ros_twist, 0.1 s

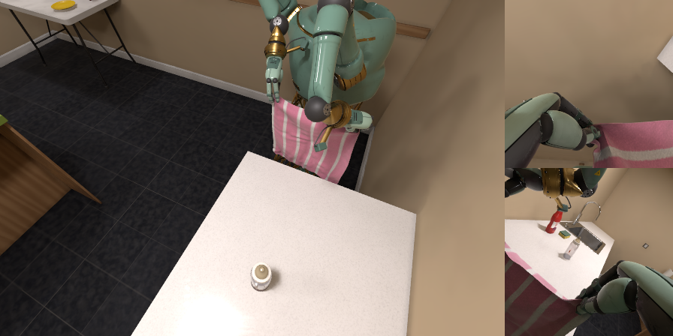R 277 146 250, -2 27 -96, 66 73 19, 0, tips 12 35 106, 19 41 105, 3 41 107. L 117 339 247, -44 -36 -82, 86 -43 -27, 0, tips 17 -42 102, 14 -50 107, 4 -38 102. Camera 539 676 714, -19 -54 -82, -94 33 0

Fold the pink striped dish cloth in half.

right_twist: {linear: {x: 0.092, y: 0.082, z: -0.048}, angular: {x: 0.08, y: -0.15, z: 0.01}}
right_gripper: {position: 0.000}
right_thumb: {thumb_x: 0.000, thumb_y: 0.000, thumb_z: 0.000}
right_index: {index_x: 0.000, index_y: 0.000, index_z: 0.000}
right_middle: {middle_x: 0.000, middle_y: 0.000, middle_z: 0.000}
left_twist: {linear: {x: 0.095, y: 0.077, z: -0.049}, angular: {x: 0.30, y: -0.15, z: -0.14}}
left_gripper: {position: 0.000}
left_thumb: {thumb_x: 0.000, thumb_y: 0.000, thumb_z: 0.000}
left_index: {index_x: 0.000, index_y: 0.000, index_z: 0.000}
left_middle: {middle_x: 0.000, middle_y: 0.000, middle_z: 0.000}
